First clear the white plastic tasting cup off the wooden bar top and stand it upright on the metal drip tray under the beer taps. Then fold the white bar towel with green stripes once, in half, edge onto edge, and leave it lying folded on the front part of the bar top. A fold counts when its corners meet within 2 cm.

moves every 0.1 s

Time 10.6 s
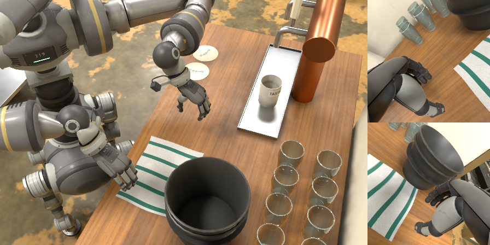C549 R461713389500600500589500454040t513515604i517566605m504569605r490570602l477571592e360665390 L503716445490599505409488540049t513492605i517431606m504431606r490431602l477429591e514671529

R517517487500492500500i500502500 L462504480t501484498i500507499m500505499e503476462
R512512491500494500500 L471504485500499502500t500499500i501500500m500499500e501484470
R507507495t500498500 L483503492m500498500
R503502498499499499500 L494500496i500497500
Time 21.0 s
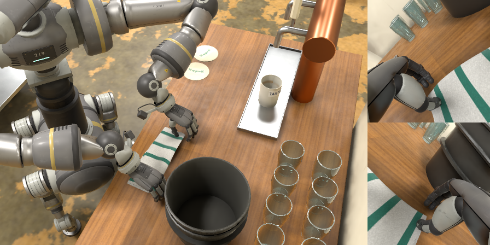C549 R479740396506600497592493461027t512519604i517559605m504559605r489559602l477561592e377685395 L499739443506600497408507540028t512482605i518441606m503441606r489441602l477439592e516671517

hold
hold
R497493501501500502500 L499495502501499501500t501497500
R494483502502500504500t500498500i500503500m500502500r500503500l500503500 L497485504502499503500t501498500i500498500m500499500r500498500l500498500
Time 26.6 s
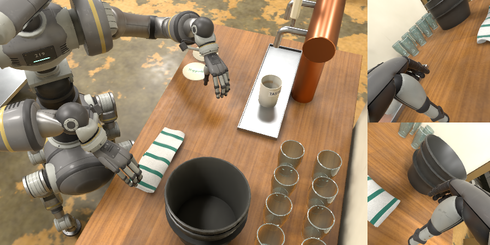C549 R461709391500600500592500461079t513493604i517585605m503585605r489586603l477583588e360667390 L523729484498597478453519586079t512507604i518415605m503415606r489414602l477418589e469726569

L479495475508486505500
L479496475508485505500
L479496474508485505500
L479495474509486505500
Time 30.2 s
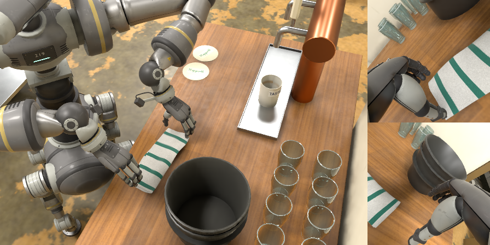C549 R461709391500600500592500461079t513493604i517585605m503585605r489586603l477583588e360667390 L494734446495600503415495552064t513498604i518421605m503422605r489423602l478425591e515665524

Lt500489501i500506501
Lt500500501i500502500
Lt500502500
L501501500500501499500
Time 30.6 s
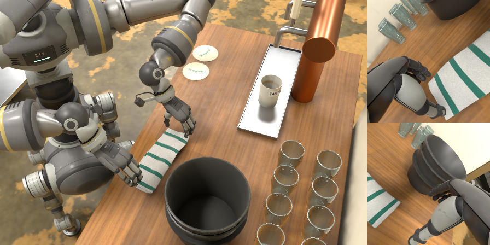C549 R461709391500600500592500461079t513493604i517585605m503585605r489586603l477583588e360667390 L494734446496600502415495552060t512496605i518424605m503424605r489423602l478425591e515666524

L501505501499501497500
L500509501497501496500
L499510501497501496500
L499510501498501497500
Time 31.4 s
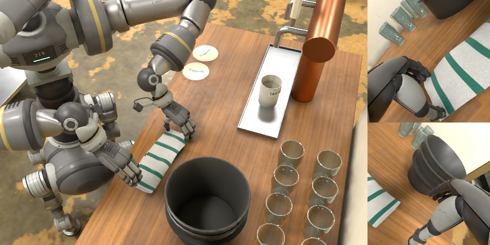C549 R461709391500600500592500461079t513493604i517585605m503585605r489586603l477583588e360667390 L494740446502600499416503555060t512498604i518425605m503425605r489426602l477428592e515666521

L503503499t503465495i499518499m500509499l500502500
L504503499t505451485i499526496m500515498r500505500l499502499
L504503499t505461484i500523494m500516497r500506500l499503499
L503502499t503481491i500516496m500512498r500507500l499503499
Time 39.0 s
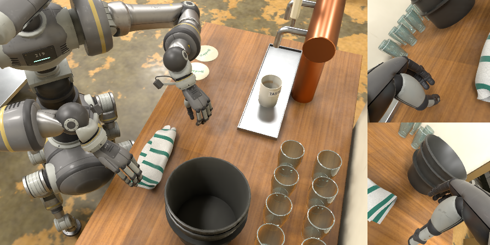C549 R461709391500600500592500461079t513493604i517585605m503585605r489586603l477583588e360667390 L509731453505600496438506578019t513476604i518445605m503445605r489445603l477443592e503700550

L502502502492512491500t500501500i500499500m500499500l500499500
L501501502492511491500t500502500i500499500m500499500r500499500l500499500
L501502503492511491500i500499500l500499500
L501502502492512491500i500498500m500499500r500498500l500498500
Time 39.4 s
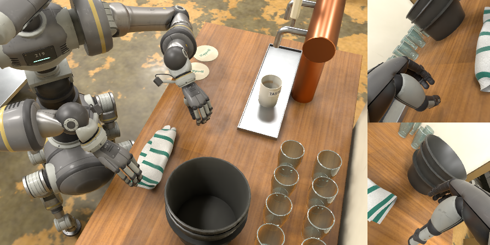C549 R461709391500600500592500461079t513493604i517585605m503585605r489586603l477583588e360667390 L510731453517597482455524586022t513478604i518444605m503444605r489444603l477442592e494710558

L501502502492512491500i500499500m500499500
L501503503492512492500t500501500i500499500m500498500
L501503503492512492500i500499500
L502502502492512491500t500502500r500499500l500499500
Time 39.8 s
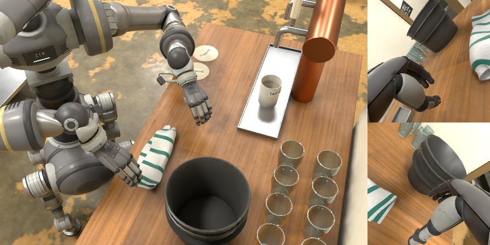C549 R461709391500600500592500461079t513493604i517585605m503585605r489586603l477583588e360667390 L511732454525591467476539589024t513479604i518442605m503442605r489442603l477441592e485714565

L502502502492512491500i500499500
L501502502493511492500i500499500m500499500l500499500
L501502502494509494500
L501501501496505497500
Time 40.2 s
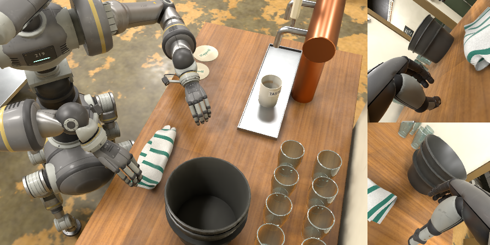C549 R461709391500600500592500461079t513493604i517585605m503585605r489586603l477583588e360667390 L511733455529584454494550587026t512480604i518441605m503441605r489441603l477440592e481710571

L501501500499502499500
hold
L500500500500500500500
hold
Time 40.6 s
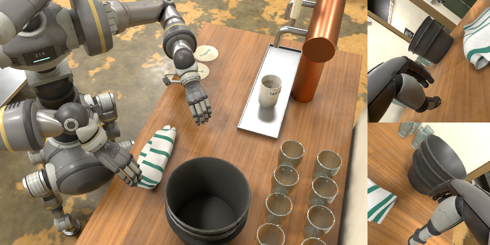C549 R461709391500600500592500461079t513493604i517585605m503585605r489586603l477583588e360667390 L511733454529584453495550586026t512480604i518441605m503441605r489441603l477440592e482709571

R500502505499500499500 L499500500501501500500t500501500i500499500m500499500r500499500l499499500
R499505516498501498500 L497499501504502500500
R498509528497502498500 L495498502507503500500t500503500i500497500m500498500r500497500l500497500
R498512538495503497500 L493497502510504501500i500498500
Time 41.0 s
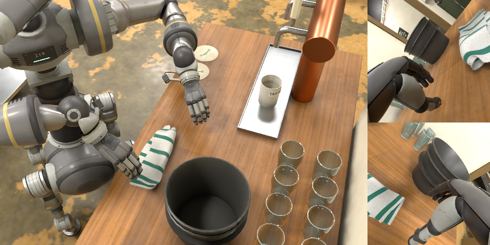C549 R460712400503600496591496459079t513494604i517585605m503585605r489586603l477583588e360668390 L510732455527587459498543590030t512482604i518439605m503440605r489439603l477437592e484705571

R498514544494504495500 L492497503512505501500t500503500i500498500m500498500r500497499l500497500
R498515546495504495500 L491498503512505501500i500498500m500498500
R498515547495503496500 L491497502512505500500t500502500i500498500m500497500r500498500l500498500
R498515546494503496500 L491497502512506500500t500503500i500497500m500497500r500497500l500498500
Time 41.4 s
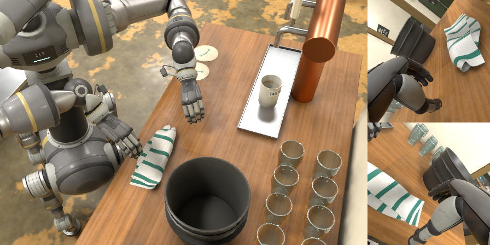C549 R459718420510599487588485455079t513493604i517585605m503585605r489586603l477583588e366670391 L506731457523594474505526596035t512484604i518437605m503437605r489436602l477435592e490697569

R498515546494504495500 L491497503513506501500l500498500
R497515546495504496500 L491497503513505501500t500503500i500497500m500497500r500497500l500497500
R499516544495503496500 L492497502512505501500
R503519539496502497500 L492498502512505501500t500503500i500497500m500497500r500497500l500497500
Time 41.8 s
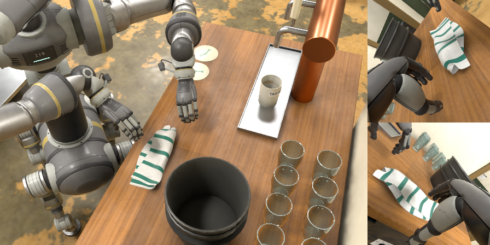C549 R458725439516596478584475452079t513493604i517585605m503585605r489586603l477583588e381674396 L502730458520598490513507599041t512487604i518434605m503433605r489433602l477432592e496692564

R506522533497502498500e532529517 L491499502512505500500e512496485
R509524527498502499500e524544516 L488499502512505500500t501503500i500497500m500497500r500497500l500497500
R510523521499501499500e516545515 L487501501509504501500
R510519514e509537513 L486505500505502501500
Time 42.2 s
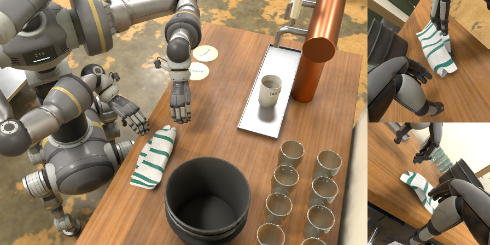C549 R462735450517595476583472451079t513493604i517585605m503585605r489586603l477583588e392690404 L496730459519598504519492598047t513490604i518431605m503430605r489430602l477428592e501689558

R507514509e505526509 L488506500502501500500t500501500
R503507504e502512504 L494503499
hold
L500500500
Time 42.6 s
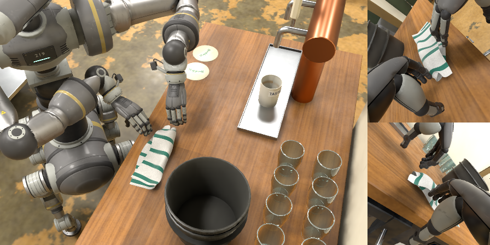C549 R463738452518595476583472451079t513493604i517585605m503585605r489586603l477583588e393697407 L494731459519598505520491598048t513491604i518431605m503430605r489430602l477428592e502689557

hold
R502502498 L500503500
R505505496e498508500 L500507499
R507508495e497513501 L501509499
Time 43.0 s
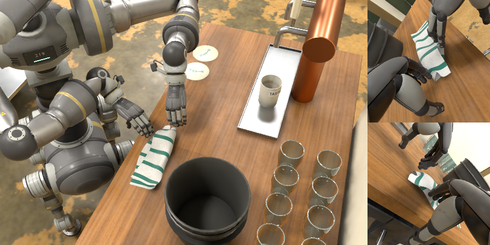C549 R464739451517595476583472451079t513493604i517585605m503585605r489586603l477583588e393698407 L494734459519598505520491598048t513491604i518431605m503430605r489430602l477428592e502689557

R507508495e497513502 L501510499
R506507497e497512502 L500509499
R504507498e497512503 L500507500
R503507498e497510502 L500506499
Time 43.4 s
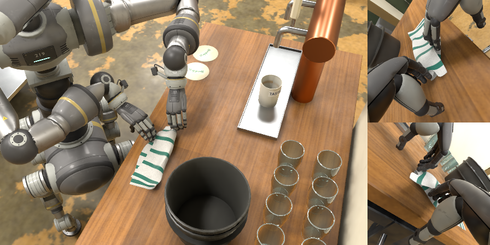C549 R467742450517595476583472451079t513493604i517585605m503585605r489586603l477583588e391704408 L494737459519598505520491598048t513491604i518431605m503430605r489430602l477428592e502688556

R502507499e498507502 L500506499
R501505500 L500506499
R500503500 L500505499
L500504499
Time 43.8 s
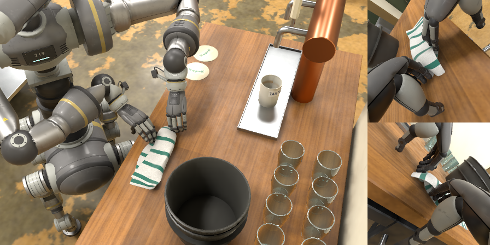C549 R467744450518595475583472451080t513493604i517586605m503585605r489586603l477583588e391706408 L494739458519598505520492598048t513491604i518431605m503430605r489430602l477428592e503688556

R500502500i501499501 L500503500
hold
Ri501498501
Ri501497501 Li500498500
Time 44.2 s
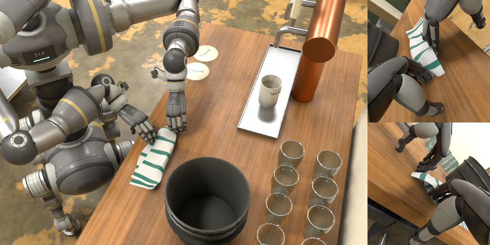C549 R467744450518595475582472451080t513494604i517587605m503586605r489586603l477583588e391706408 L494739458519598504520492598048t513491604i517431605m503430605r489430602l477428592e503688556

Ri501496501 L502502499
L505502497
L508502495
Ri501495501 L509502494
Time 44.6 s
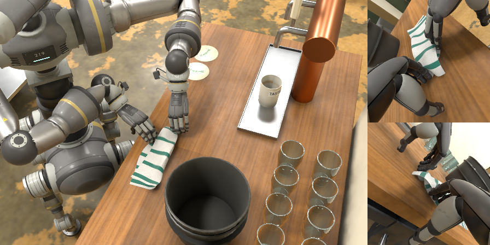C549 R467744450518595475582472451080t513494604i518587605m503586605r489586603l477583588e391706408 L496739457519598504520492598048t513491604i517431605m503430605r489430602l477428592e503688555

L509502494
L509502495i501498501
Ri501494502 L507502496
L504503498i500497500
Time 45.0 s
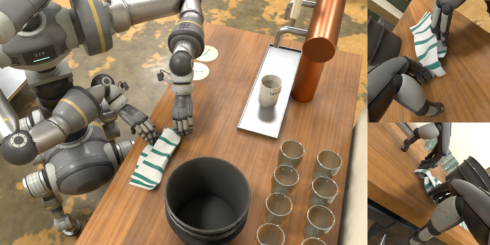C549 R467744450518595475582472451080t513494604i518587605m503586605r489586603l477584588e391706408 L499739455519598504520492598048t513491604i518431606m503430605r489430602l477428592e505687552

Li500497500
hold
Ri500494502
L504503499i500497500
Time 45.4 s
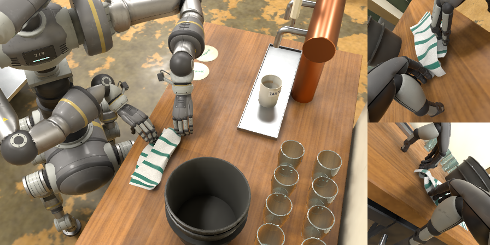C549 R467744450518595475582471451080t513494604i518586605m503586605r489586603l477584588e391706408 L499739455519598504520492598048t513491604i518431605m503430605r489430602l477428592e505687552

Ri500493501 L508503498
L512503496i500497500
L513503496
L513503496
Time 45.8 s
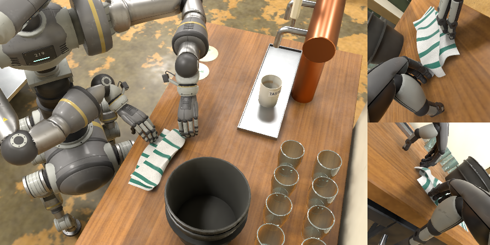C549 R467744450518595475582471451079t513494604i518585605m503586605r489586603l477584588e391706408 L503739453519598504520492598049t513491604i518429605m503430605r489430602l477428592e506686551

L513503496i499499501
L511503497
hold
L503503500i499500500
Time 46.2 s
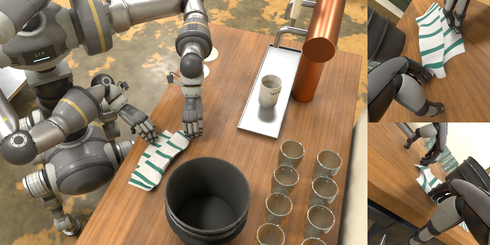C549 R467744450518595475582471451079t513494604i518585605m503586605r489586603l477584588e391706408 L506739452519598504520492598049t513491604i518428606m503430605r489430602l477428592e506686550

Li499501500
Ri500494502
Li500501500
R500496501i500495502e500502501 Li500502500
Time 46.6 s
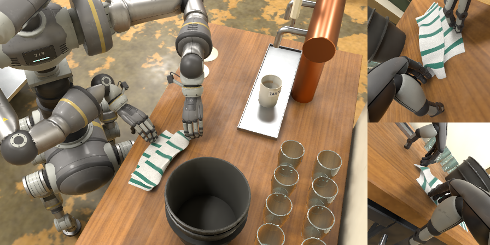C549 R467743450518595475582471451079t513494604i518584606m503586605r489586603l477584588e391706408 L507739452519598504520492598049t513491604i518429606m503430605r489430602l477428592e506686550

R500489502e501501501
R501486502502499503500i500501500e503496500
R503488502504498506500i500504499e503493499 Li500502500
R503491501505498508500e503494500
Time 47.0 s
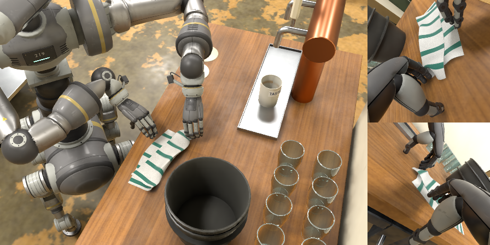C549 R468738451512597479585479452078t513494604i518583606m503586605r489586603l477584588e392705408 L507739452519598504520492598049t513491604i517429605m503430605r489430602l477428592e506686550

R503494501505498509500
R504495501505497509500
R505495501506497508500 Li500502499
R508497503506497508500
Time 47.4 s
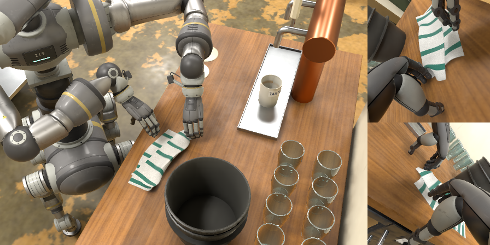C549 R469736452500599488589494454079t513494604i518585606m503586605r489586603l477584588e393702409 L507739452519598504520492598048t513491604i517430605m503430605r489430602l477428592e506686550

R513500505505497508500 Li500502500
R516501506504497507500e514490508
R514501505503497506500
R509501502502498504500
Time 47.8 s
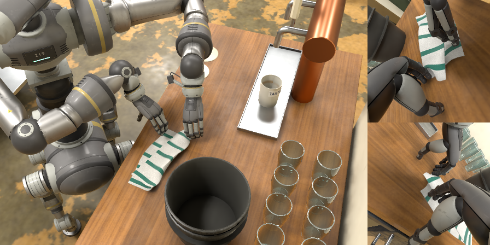C549 R474736454490599493591506458079t513494604i518585606m503586605r489586603l477584588e399699412 L507739452519598504520492598048t513491604i517430605m503430605r489430602l477428592e506686550

hold
hold
R503504502 Li501502501
R506508504
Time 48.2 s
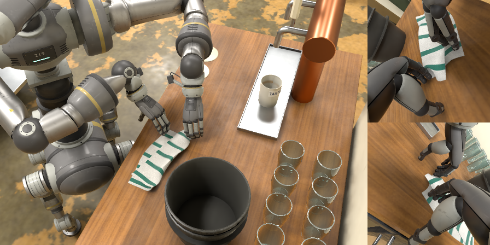C549 R476737455489599493591507459079t513494604i518585606m503586605r489586603l477584588e400699413 L507739452519598504520492598048t513491604i517431605m503430605r489430602l477428592e506686550

R505510503
R502509501
R498505501
R495502503
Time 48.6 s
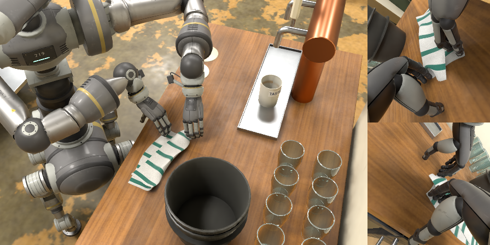C549 R476740456490599493591506459080t513494604i518586605m503586605r489586603l477584588e400700414 L507739452519598504520492598048t513491604i518431606m503430605r489430602l477428592e506686550

R493502505
R492502505m500499500 Li500501500
R492502504i500499500
R493502504i500498500m500498500 Li500501499
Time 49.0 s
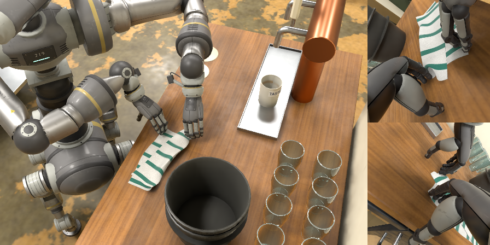C549 R473740458490599493591506459080t513494604i517586605m503587605r489586603l477584588e399701413 L507739452519598504520492598048t513491604i518431606m503430605r489430602l477428592e506686550

R493502505i500497500m500497500
R493501505i500500499
R495501503i500502498m500496501
Ri501503498m500499501 Li500500501
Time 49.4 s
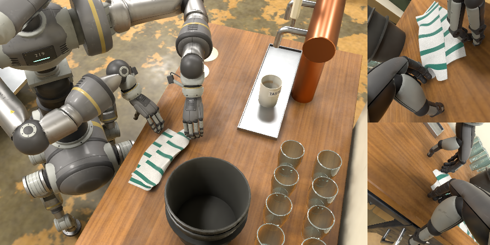C549 R470740459490599493591506459077t513494604i517582606m503584605r489586603l477584588e399701413 L507739452519598504520492598048t513491604i518431605m503430605r489430602l477428592e506686550

Ri501504497m500501500
Ri501506497
R500500500i501506497 L500502501501499500500m500501500r500501500l500501500
R498494499i500502500 L500502500502496500500i501501500
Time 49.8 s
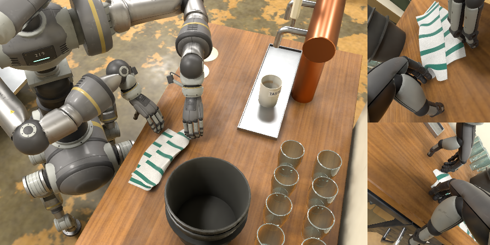C549 R470739459490599493591507459080t513494604i518588603m503585605r489586603l477584588e399701413 L507739452519598505519492598048t513491604i517431605m503431605r489430602l477429592e506686550

R495488497i500498501 L499502499504492500500t500499500l500501500
R492488488501499500500i499497502e489497490 L497502499504487500500i500501500
R489491478e482493483 L497502500504484500500t500498500i500501500m500502500r500501500l500501500
R487495472501498500500e478491480 L497502500504484500500t500495500i500502500r500505500l500504500
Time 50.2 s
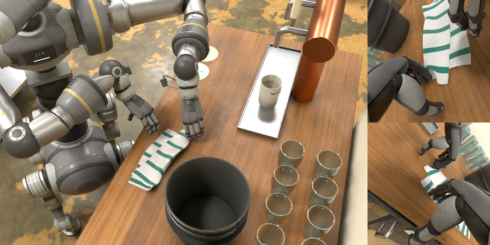C549 R466735452490599494591507460079t513494604i517586605m503585605r489586603l477584588e395698408 L505739452517598513499487599045t513489604i518432605m503432605r489431602l477430592e508684547

R488498470 L497502499504483500500t500499500r500501500l500501500
R488499470500498500500 L497502498504483501500t500496500i500502500m500501500r500503500l500503500
R488500471500498500500 L497502498504484501500t500489499i500506500m500504500r500505500l500505500
R490503473501498500500 L498502499504484501500t500498500i500502500m500503500r500502500l500502500
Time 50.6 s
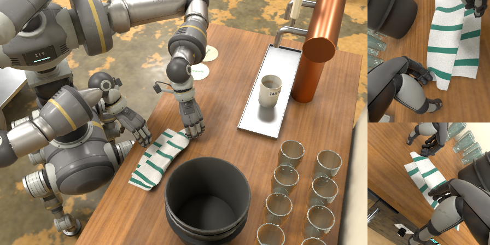C549 R461735439490599494593507463079t513494604i517586605m503585605r489586603l477584588e384696400 L504739451511597521476482595034t513482604i518437605m503435605r489436602l477435592e511682541

R492506477 L498502498503485501500t500492499i500505500m500504500r500503500l500503500
R495509485 L498502498502485501500t500502501i500500501m500501500r500501500l500501500
R498511493 L499502498502485501500t500497499i500501500m500502499r500503500l500503500
R500510497 L499502498502485501500t501486497i500507499m500505499r500506500l499505500
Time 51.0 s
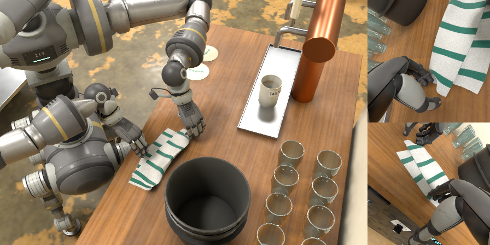C549 R459738434490599495593507463079t513494604i517586605m503585605r489586603l477584588e377698397 L503739450505597525455480587028t513479604i518440605m503438605r489439602l477437592e513679536

R500508499 L500503497501485501500t500499500i500502500m500503500r500503500l499502500
R500504500 L500502498501485501500t500501500m500500501r500503500l500503500
L500502498501485501500t500494499i500504500m500503500r500504500l500504500
Ri501499500 L500502498500486501500t500501501i500500501m500503500r500501500l500502500
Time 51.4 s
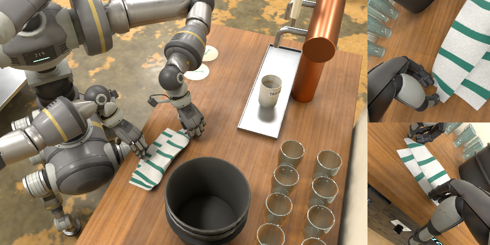C549 R459740434491599494593507463079t513494604i517586605m503585605r489586603l477584588e377699397 L503739449498597526437479575017t513473603i517446604m503441605r489444602l477442592e514676530

L500502498499487500500t500498500i500500501r500502500l500502500
R500502500 L499502499499492499500t501488496i500506499m500505499r500504500l500504500
Lt500504501i500496501m500501500r500499500l500499500
Ri501498500 L500501501i501494501
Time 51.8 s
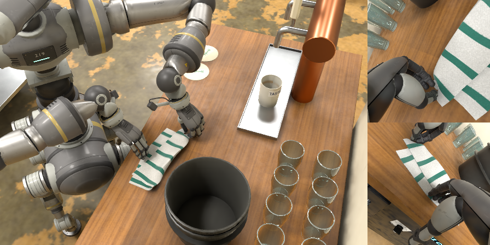C549 R459740433491599494593506463079t513494604i517586605m503585605r489586603l477584588e377699397 L503740448496597524430480569012t513471603i517449604m503445605r489445602l477443592e515675527

Li501492502
Li501492502
Ri501498501 Li500492502
L500502500498500498500t500501500i500490502m500499501r500499500l500499500
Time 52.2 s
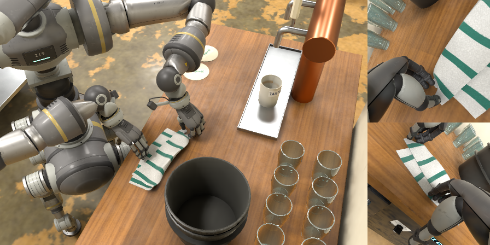C549 R459740433491599494593506463079t513494604i518586605m503585605r489586603l477584588e377699397 L503739448497597524430481569021t513478605i518446605m503444605r489443602l477441592e515675528

L498503502493500492500m500499500
Ri501498501 L498504503490500489500i500490501m500499500
L498505503489500489500
L498505502492498491500t500502500i501490501m500498500r500498500l500498500
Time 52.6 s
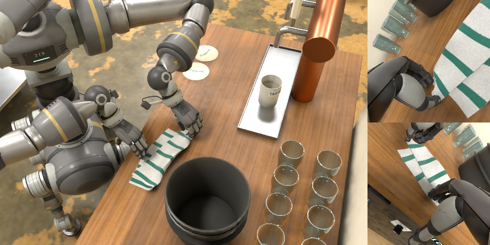C549 R459740434491599494593506463079t513494604i518585605m503585605r489586603l477584588e377699397 L502740449512599510428502570024t513478604i517440605m503443605r489442602l477441592e514678531

Ri501498501 L498503501497494496500
L498503500500492500500t500505500i501494500m500497500r500497500l500497500
L498503501500492500500t501507500i500502499m500497500l500497500
L498503501500492500500t502509501i499504499m500497500r500497500l500497500
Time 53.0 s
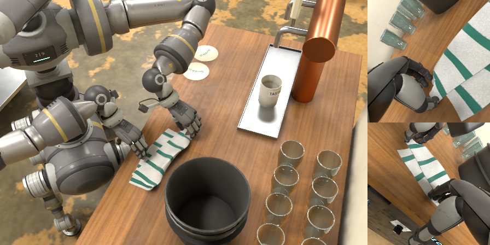C549 R459739434491599494593506463079t513494604i518585606m503585605r489586603l477584588e377699397 L501740449513599510421504561030t511479603i518435606m503439605r489439602l477437592e515677527

L497503501501493501500t503510501i499503500m500497500r500497500l500497500
L497503501501494501500t504512501i500499500m500496500r500496500l500497500
L497503501500494500500t504512501l500497500
Ri501499500 L497503501500494500500t504511501r500498500
